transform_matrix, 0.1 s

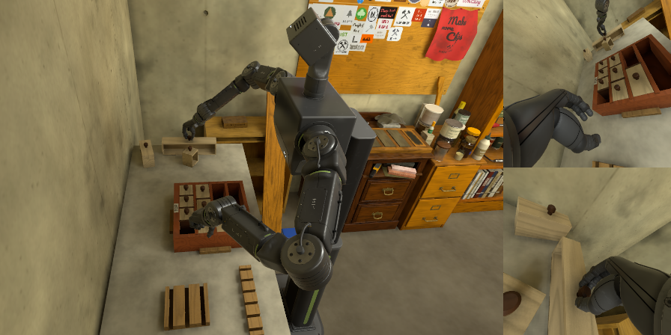R 421 -594 94, 0 0 -100, 77 -64 0, 15, tips 13 25 105, 20 52 106, 5 53 106, -8 34 56, -18 33 50. L 384 157 229, 0 0 -100, -53 85 0, 30, tips 12 -18 104, 20 -60 105, 5 -61 105, -9 -34 56, -18 -33 50. Base. Camera 430 903 1068, -18 -77 -61, -98 16 9
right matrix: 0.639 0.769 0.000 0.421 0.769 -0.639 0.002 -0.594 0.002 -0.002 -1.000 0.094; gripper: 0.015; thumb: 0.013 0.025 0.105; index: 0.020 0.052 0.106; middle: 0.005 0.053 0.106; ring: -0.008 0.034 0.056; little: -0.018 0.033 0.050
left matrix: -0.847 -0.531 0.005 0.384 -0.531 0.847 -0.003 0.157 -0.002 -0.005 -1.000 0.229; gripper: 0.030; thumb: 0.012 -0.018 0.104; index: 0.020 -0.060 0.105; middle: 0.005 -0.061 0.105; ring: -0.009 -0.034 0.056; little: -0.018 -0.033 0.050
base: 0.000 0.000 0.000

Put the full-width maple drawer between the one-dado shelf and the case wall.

right matrix: 0.640 0.769 0.000 0.420 0.769 -0.640 0.001 -0.594 0.001 0.000 -1.000 0.090; gripper: 0.000; thumb: 0.014 0.039 0.100; index: 0.019 0.046 0.103; middle: 0.005 0.046 0.102; ring: -0.008 0.034 0.054; little: -0.018 0.033 0.048
left matrix: -0.847 -0.531 0.005 0.384 -0.531 0.847 -0.004 0.157 -0.002 -0.006 -1.000 0.229
